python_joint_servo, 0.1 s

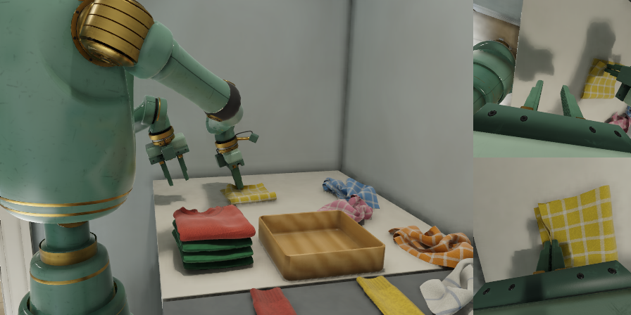R joints 67 -9 -93 48 75 -84 -68, 533 44 824, 28 -9 -96, -36 -93 -2, 2. L joints 17 16 -53 125 56 -136 -6, 331 67 873, 31 -3 -95, 87 -38 30, 36. Torso joints 378. Base. Camera -242 -977 1222, 58 78 -24, 80 -60 1
right.servo_j([1.177, -0.158, -1.621, 0.844, 1.302, -1.471, -1.181])
right.gripper.move(0.002)
left.servo_j([0.292, 0.281, -0.921, 2.179, 0.980, -2.366, -0.098])
left.gripper.move(0.036)
torso.move(0.378)
base.move(0.000, 0.000, 0.000)

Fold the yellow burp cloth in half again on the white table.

right.servo_j([1.180, -0.181, -1.616, 0.813, 1.305, -1.471, -1.190])
right.gripper.move(0.000)
